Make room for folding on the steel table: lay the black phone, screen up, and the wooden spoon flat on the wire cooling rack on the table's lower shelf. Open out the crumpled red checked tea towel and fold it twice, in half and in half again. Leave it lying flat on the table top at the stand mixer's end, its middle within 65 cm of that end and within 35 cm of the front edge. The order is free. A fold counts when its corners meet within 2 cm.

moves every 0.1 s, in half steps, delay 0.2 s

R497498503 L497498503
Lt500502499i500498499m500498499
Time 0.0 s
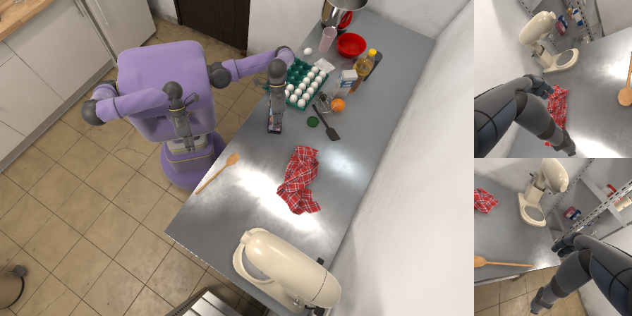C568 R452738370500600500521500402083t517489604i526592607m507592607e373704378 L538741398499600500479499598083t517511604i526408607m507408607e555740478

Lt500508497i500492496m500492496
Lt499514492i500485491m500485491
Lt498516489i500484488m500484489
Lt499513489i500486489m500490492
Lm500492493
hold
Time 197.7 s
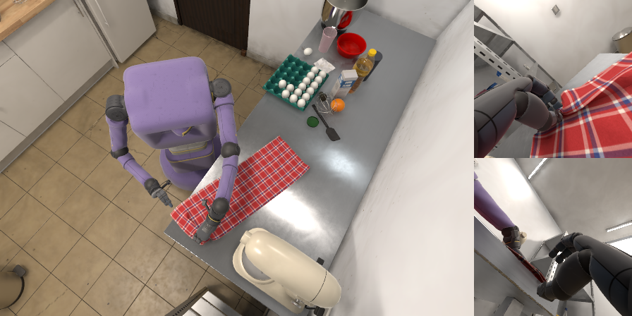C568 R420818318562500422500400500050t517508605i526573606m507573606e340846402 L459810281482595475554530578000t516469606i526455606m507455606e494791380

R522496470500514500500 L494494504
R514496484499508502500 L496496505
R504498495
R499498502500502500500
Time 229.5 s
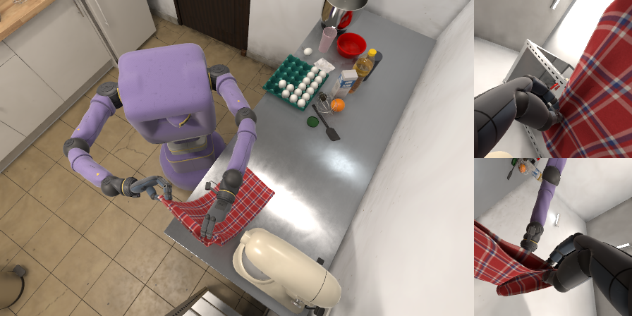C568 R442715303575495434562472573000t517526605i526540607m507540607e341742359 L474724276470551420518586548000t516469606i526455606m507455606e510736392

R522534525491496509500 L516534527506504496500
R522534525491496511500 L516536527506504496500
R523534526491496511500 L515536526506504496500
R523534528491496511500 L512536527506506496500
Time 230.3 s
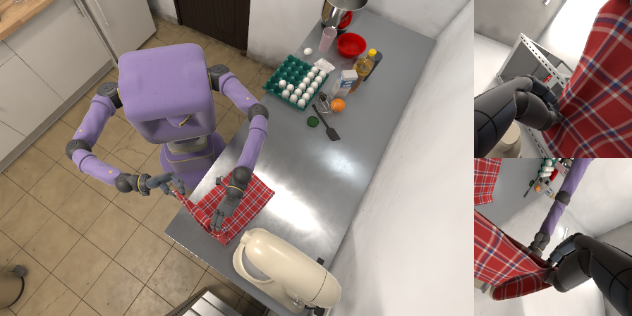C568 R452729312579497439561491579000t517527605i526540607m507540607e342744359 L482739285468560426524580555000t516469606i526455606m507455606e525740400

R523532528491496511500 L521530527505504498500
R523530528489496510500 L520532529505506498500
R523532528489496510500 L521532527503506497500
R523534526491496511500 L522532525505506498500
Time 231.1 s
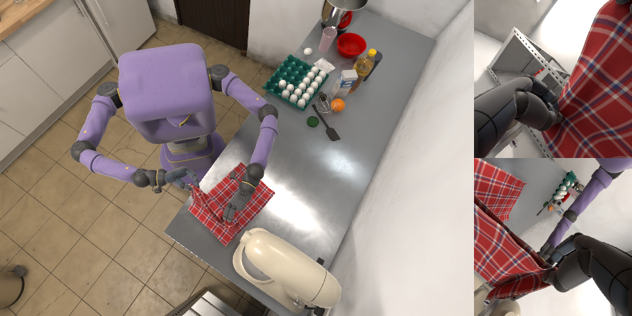C568 R462745323583501445555512583000t517527605i526540607m507540607e347744358 L492754295464566434532575558000t516469606i526455606m507455606e536752408

R523532528491496509500 L521532527503506497500
R522532525491496509500 L521532527503506497500e511524514
R523532526491496509500 L521532527505506498500
R521532527491496509500 L521530527505506498500
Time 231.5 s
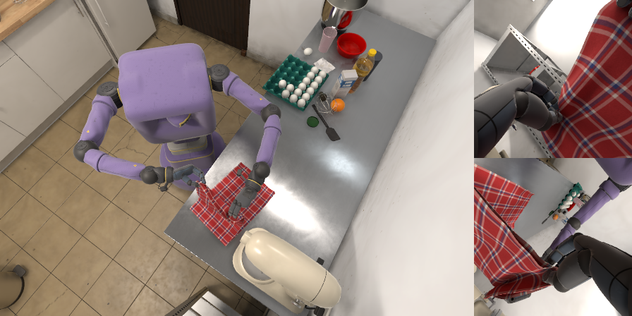C568 R468753328585504447551521583000t517527605i526540607m507540607e351743358 L497762300463569438536572559000t516469606i526455606m507455606e540757412

R521532527491498509500 L522532525505504498500
R522530525492498507500 L522530525503506497500
R523530528494498508500 L521530527503506497500
R521532527493496510500 L522532525503506497500
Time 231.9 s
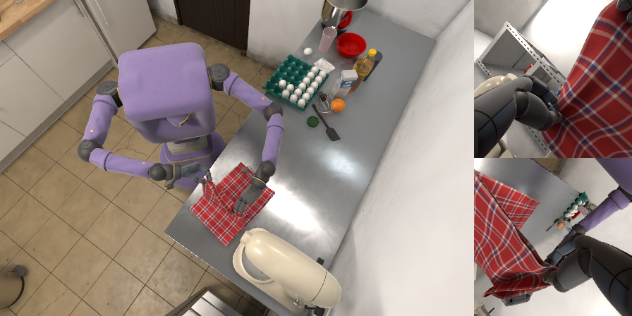C568 R473760333585506448548529583000t517527605i526540607m507540607e356742358 L503769306462571441540570560000t516469606i526455606m507455606e543762416

R521530527491496509500 L522530525504506495500
R518528523492498507500 L518528523505504498500
R511516516 L511514516503502499500
R501504507
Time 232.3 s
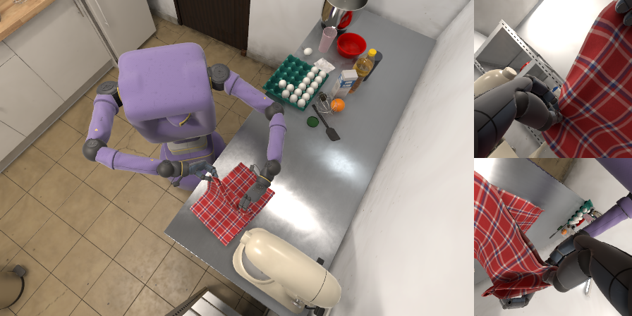C568 R479767338586509450544537582000t517527605i526540607m507540607e361741358 L508776310461574445543567560000t516469606i526455606m507455606e546766420

hold
hold
hold
hold
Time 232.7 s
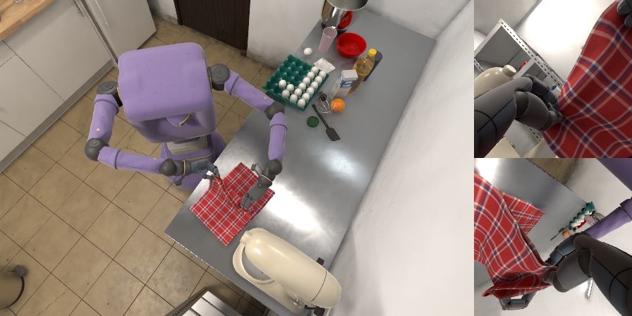C568 R479768339586509450544537582000t517527605i526540607m507540607e362741358 L508777311461574445544567560000t516469606i526455606m507455606e546766420

R497496501 L496496500
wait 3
L497496503
hold
hold
R503506508497498501500 L505506509501502498500
R512520516496498505500 L514518517503504497500
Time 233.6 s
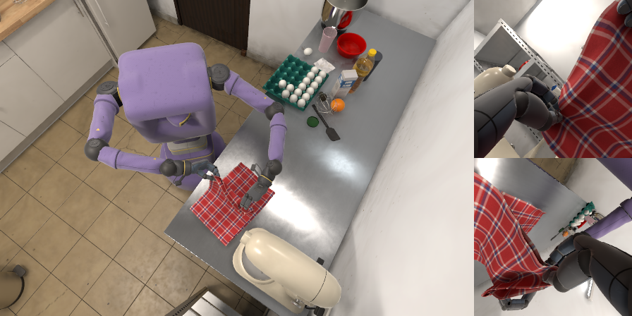C568 R479768339586509450544537582000t517527605i526540607m507540607e362741358 L508777311461574445544567560000t516469606i526455606m507455606e546766420

R521528522493498506500 L521528522503504497500
R522528525493498506500 L524530524503504497500
R522530525492498507500 L523530526503506497500e505508509
R520530524492498507500 L522528525505506498500
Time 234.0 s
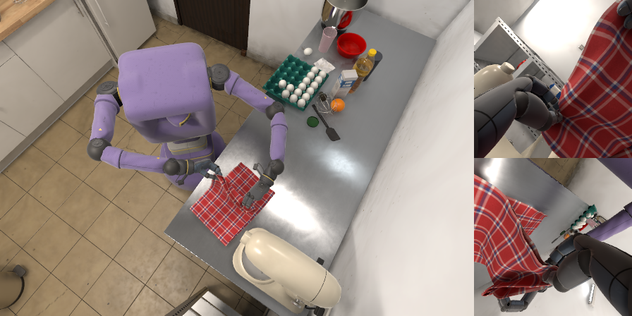C568 R483773342586510451541541581000t517527605i526540607m507540607e367741359 L512782314461576448546565560000t516469606i526455606m507455606e547769423

R520530524493498506500 L522528523503504497500
R520530524493498506500 L522530523503504497500
R522528525495498506500 L522530525504506495500
R522528523494498508500 L522530525504506495500
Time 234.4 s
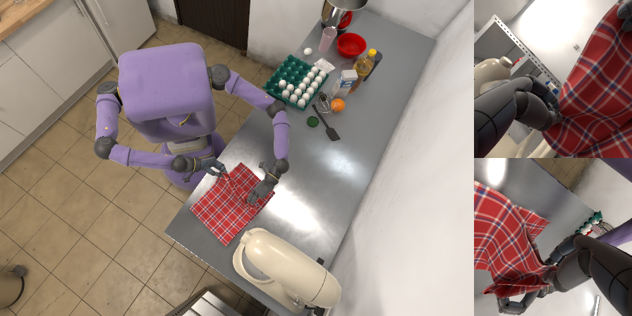C568 R488780347587512452538547579000t517527605i526540607m507540607e374740360 L517789319461578451549563560000t516469606i526455606m507455606e548771426

R522530525492498507500 L522528523503504497500
R520530524493498506500 L522530523505504498500
R520528524493498506500 L522528525505504498500
R520528524493496506500 L520528524503504497500
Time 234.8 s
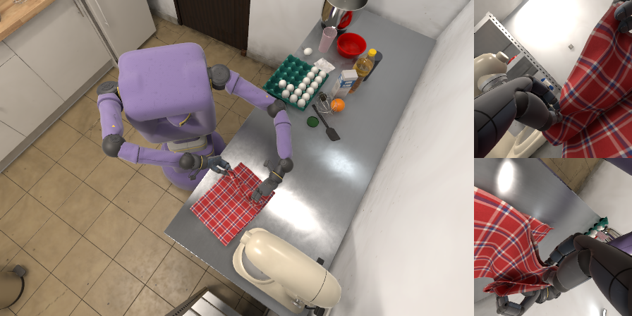C568 R493787352587514452534553578000t517527605i526540607m507540607e382740363 L523796324461580455553560560000t516469606i526455606m507455606e549773429

R514518517496498505500 L514518517502504496500
R503506508
hold
R497498503
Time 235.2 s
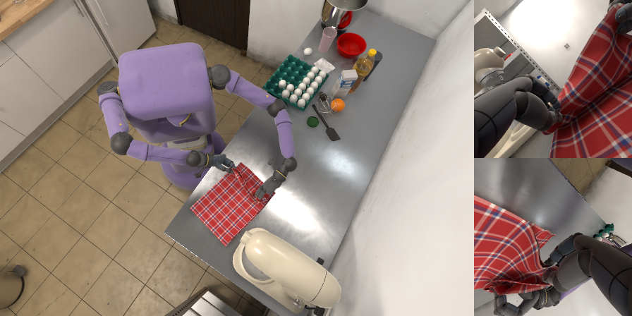C568 R498793356587516453531557576000t517527605i526540607m507540607e387740365 L527802328461582458556557560000t516469606i526455606m507455606e549774430

hold
hold
hold
hold
R503506508497498501500 L502502505
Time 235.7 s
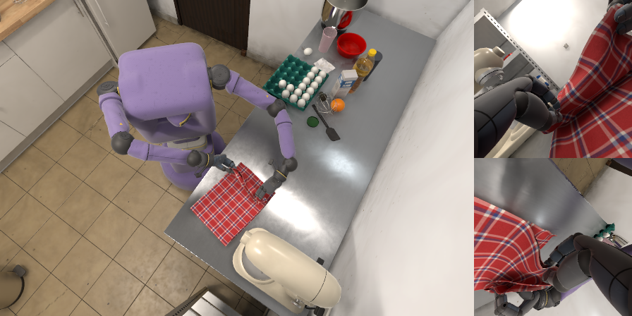C568 R497793356587516453531557576000t517527605i526540607m507540607e387740365 L527802327461582458556557560000t516469606i526455606m507455606e549774430

R509514515495498502500 L505506509503502499500
R513518519494498504500 L506508511
R512516516494500504500 L504506511
R512518516495500502500 L506508511501500498500
R512518516495500502500 L507508510502502496500
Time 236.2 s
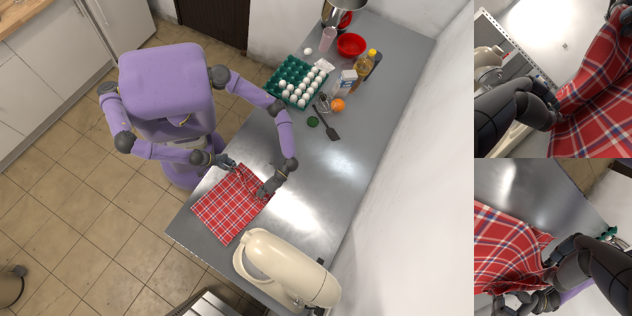C568 R500796358587516454528560575000t517527605i526540607m507540607e392740367 L528804329461583459557556560000t516469606i526455606m507455606e550775431

R512518516494498504500 L507508510
R512516516494498504500 L504506511503502499500
R512518516 L506506511
R511516516497500503500 L505506509501500498500
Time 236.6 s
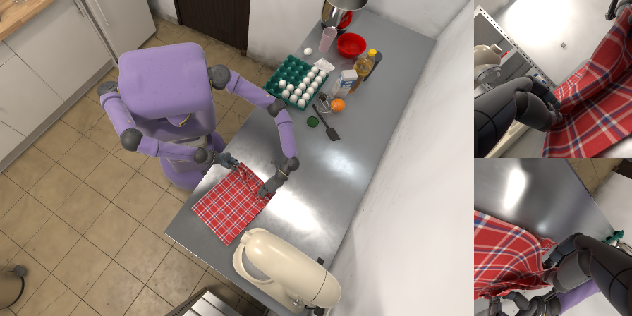C568 R503801361587516454527564572000t517527605i526540607m507540607e397741370 L530806331462584461558555560000t516469606i526455606m507455606e550775432

R506508511 L502502505501500498500
R500500504 L498498504
hold
hold
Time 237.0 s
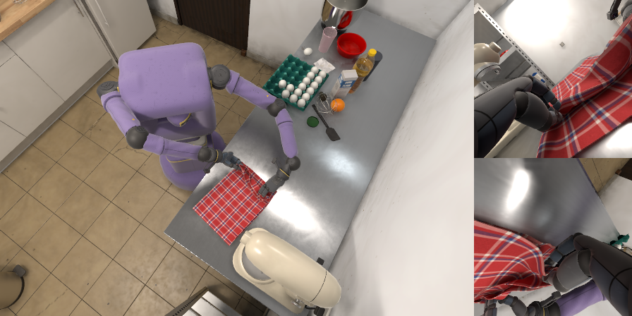C568 R506804364587517453525565571000t518527605i526540607m507540607e400741372 L532808332462584462559554560000t516469606i526455606m507455606e550775432

hold
L497494501t505466482
L496494500t503479492i500509495m500500499
L494492499t500509501i500482502m500480502
L494492499t500532501i500469502m500468502
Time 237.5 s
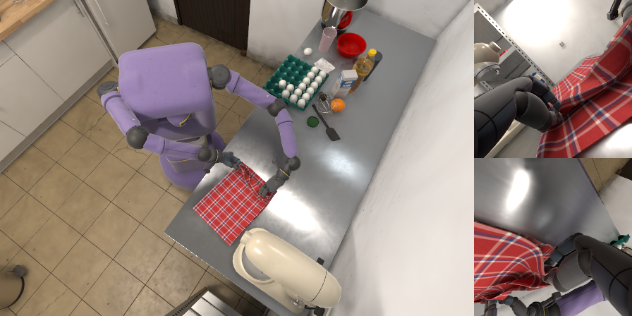C568 R506804364587517453525565571000t518527605i526540607m507540607e400742372 L531807332462584462559554560000t516469606i526455606m507455606e550775432

L494492499t500538500i500464500m500464500
L494492499t500528498m500477498
L495492498t500512498i500489498m500489498
L496496500501500498500t500507498
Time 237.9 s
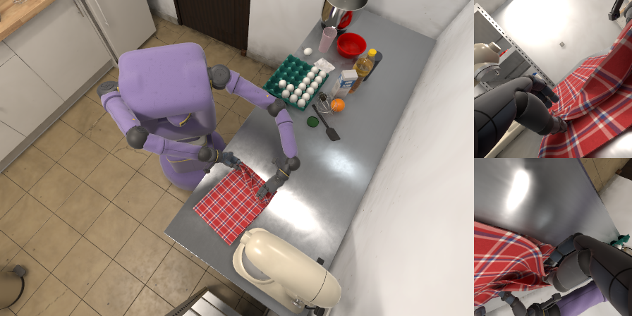C568 R506804364587517453525565571000t517527605i526540607m507540607e400742372 L531806331462584462559554560058t516496607i526422608m507422608e550775431

L496492500505500494500t500506499
L496486500511502490500
L496476500516502483500t500503500
R497496503 L494472499521500479500t500499500
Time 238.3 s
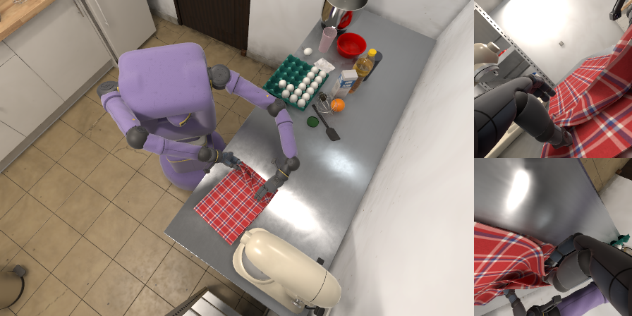C568 R506804364587517453525565571000t518527605i526540607m507540607e400742372 L530806331465586464561550562073t517504605i526416607m507416607e550773430

L494472499523500478500t500497500
L494474499524500476500
L495476498524500476500t500499500
L493476497523500478500
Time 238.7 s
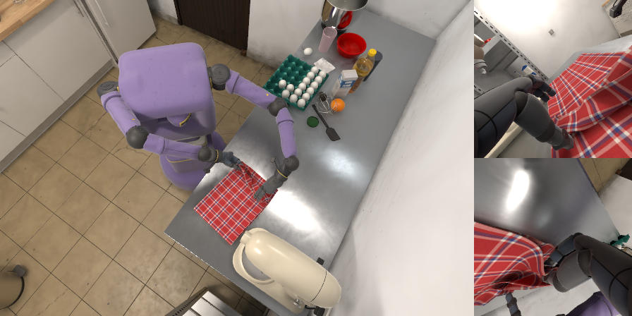C568 R506804364587517453525565571000t518527605i526540607m507540607e400741372 L530801331479595479567530568072t517504605i526416607m507416607e549765426

L494480499519500482500
L494484499514500484500
L496490500509500491500
hold
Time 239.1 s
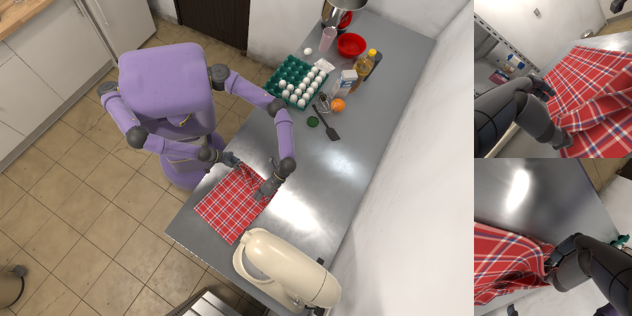C568 R506804364587517453526565571000t518527605i526540607m507540607e400741372 L530798330494600494570508570072t517504605i526416607m507416607e546759420

hold
L498502499507500499500
L499508497516502494500
L499512493524502491500
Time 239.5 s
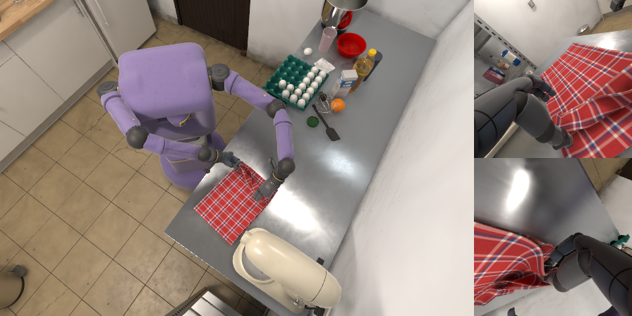C568 R506804364587517453525565571000t518527605i526540607m507540607e400741372 L530797330497600497571504571072t517504605i526416607m507416607e545758418

L501516492531502490500
L501516492531502490500
L500514496525502489500
L501516503514500493500
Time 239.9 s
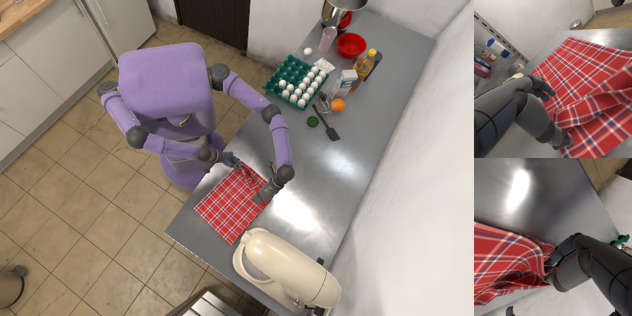C568 R506804364587517453525565571000t518527605i526540607m507540607e400741372 L531801328503599517571486569072t517503605i526416607m507416607e534757405

L503520508508500497500
L510518513
L511510516
L515502520
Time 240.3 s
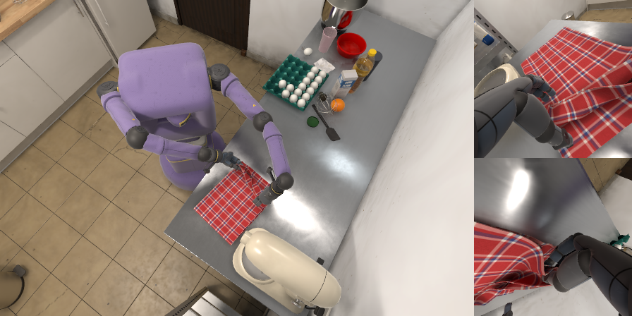C568 R506804364587517453525565571000t518527605i526540607m507540607e400741372 L532806328507596527571476566072t517503605i526416607m507416607e529758401

L516498523
L516496523
L517496521
L515494520
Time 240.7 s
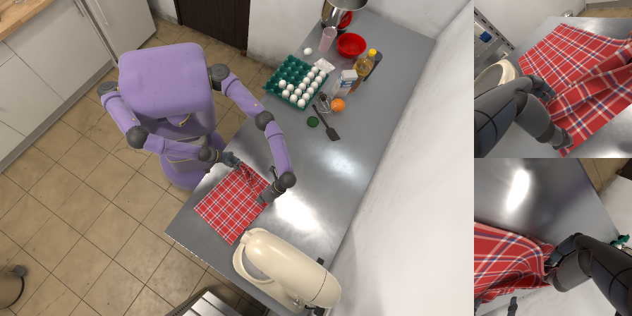C568 R506804364587517453525565571000t518527605i526540607m507540607e400741372 L536807332507596527571476566072t517503605i526416607m507416607e534759405

L517492521
L518492519
L518492519
L517492521
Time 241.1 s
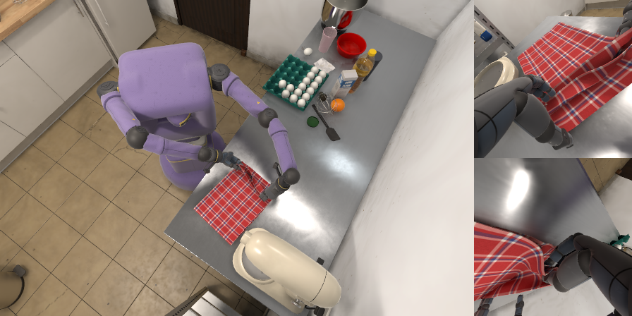C568 R506804364587517453525565571000t518527605i526540607m507540607e400741372 L540806335507596526571476566072t517503605i526416607m507416607e537758408

L517490521
L518490519
L516492518e505492504
L510494513
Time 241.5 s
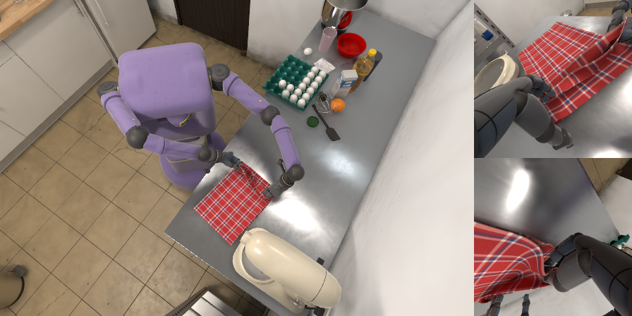C568 R506804364587517453525565571000t518527605i526540607m507540607e400741372 L545805339507596526571477566072t517503605i526416607m507416607e539758411

hold
hold
hold
hold
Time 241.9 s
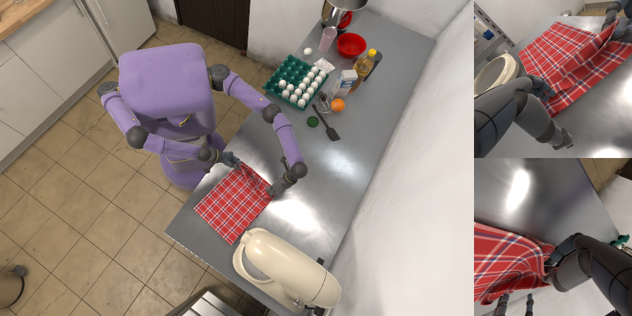C568 R506804364587517453525565571000t518527605i526540607m507540607e400741372 L547805340507596527571476566072t517503605i526416607m507416607e540757412

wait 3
L487480505
L478462505499500497500
L464460506498498495500
L451470507496500494500
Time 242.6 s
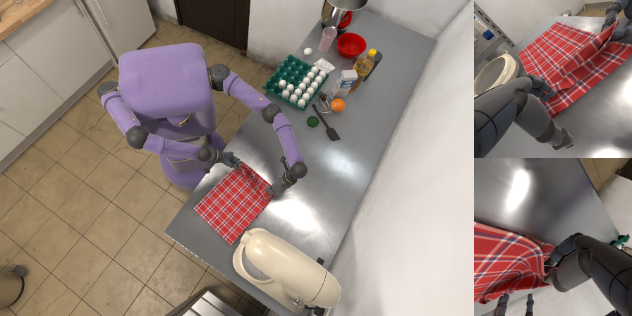C568 R506804364587517453525565571000t518527605i526540607m507540607e400741372 L546802341507596527571476566072t517503605i526416607m507416607e542755413

L440482506494500495500
L435490504492500494500
L435496504493500492500
L437498504493500492500
